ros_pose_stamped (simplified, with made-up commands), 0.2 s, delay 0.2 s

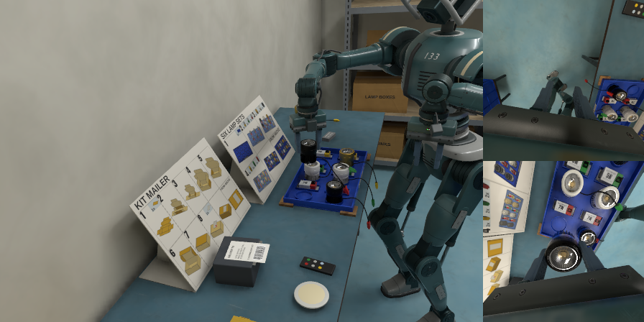R 530 28 1009, 0 0 -100, -100 6 0, 58. L 310 335 1058, 0 0 -100, 70 -71 0, 39. Base. Camera 968 1135 1605, -16 -87 -47, -97 23 -10
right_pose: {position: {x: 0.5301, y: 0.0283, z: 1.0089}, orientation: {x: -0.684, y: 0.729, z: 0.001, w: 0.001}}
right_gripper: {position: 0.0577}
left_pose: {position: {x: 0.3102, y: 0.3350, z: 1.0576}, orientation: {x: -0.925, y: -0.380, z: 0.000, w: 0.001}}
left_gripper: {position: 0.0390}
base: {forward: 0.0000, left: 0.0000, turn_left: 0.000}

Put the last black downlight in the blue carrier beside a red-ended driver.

right_pose: {position: {x: 0.5466, y: 0.0168, z: 0.9886}, orientation: {x: -0.684, y: 0.729, z: 0.000, w: 0.001}}
right_gripper: {position: 0.0518}
base: {forward: 0.0002, left: 0.0000, turn_left: 0.000}
